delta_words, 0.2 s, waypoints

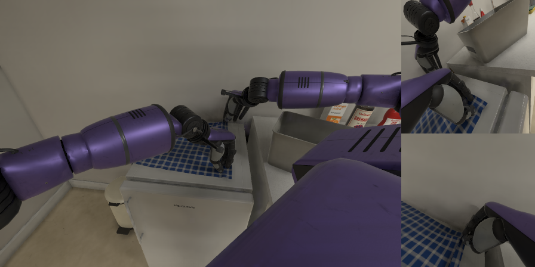R 157 518 908, -25 95 20, 13 -18 98, 0, tips 26 78 214, 36 99 219, 7 97 218, -22 95 213, -49 99 191. L 104 580 584, 11 99 -2, -64 6 -76, 16, tips 27 -65 216, 37 -105 219, 7 -108 218, -22 -106 213, -48 -109 191. Head -38 34. Camera 605, 0 57 82, 100 -1 0

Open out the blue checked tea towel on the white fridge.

R right 0 open 1t503519492i499485495m500495498l500500500 L left 1 down 4 near 1 tipaway 0 open 5t500506502i500500500m500503501r500501500l500500499 E500499
